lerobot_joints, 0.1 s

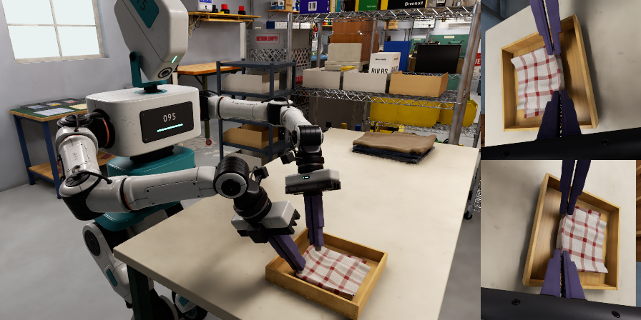R joints 78 28 -67 65 -95 70 -65, 666 -107 37, 32 44 -84, 93 5 37, 3. L joints 90 16 -91 64 -89 57 -44, 660 -7 37, 35 -41 -84, -93 -4 -37, 3. Torso joints 230. Base. Camera 964 -661 499, -59 73 -34, 78 63 -2
{"right_j1.pos": 78.4, "right_j2.pos": 27.8, "right_j3.pos": -67.5, "right_j4.pos": 65.5, "right_j5.pos": -95.4, "right_j6.pos": 70.1, "right_j7.pos": -64.7, "right_grip.pos": 2, "left_j1.pos": 90.4, "left_j2.pos": 16.1, "left_j3.pos": -90.5, "left_j4.pos": 64.1, "left_j5.pos": -89.0, "left_j6.pos": 57.2, "left_j7.pos": -44.3, "left_grip.pos": 2, "t1.pos": 229.5, "forward.pos": 0.0, "left.pos": 0.0, "turn_left.pos": 0.0}

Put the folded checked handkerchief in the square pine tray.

{"right_j1.pos": 78.3, "right_j2.pos": 27.8, "right_j3.pos": -67.4, "right_j4.pos": 65.2, "right_j5.pos": -94.7, "right_j6.pos": 70.8, "right_j7.pos": -65.0, "right_grip.pos": 8, "left_j1.pos": 90.4, "left_j2.pos": 16.1, "left_j3.pos": -90.5, "left_j4.pos": 64.4, "left_j5.pos": -88.9, "left_j6.pos": 57.5, "left_j7.pos": -44.0, "left_grip.pos": 11, "t1.pos": 229.5, "forward.pos": 0.1, "left.pos": 0.0, "turn_left.pos": 0.0}
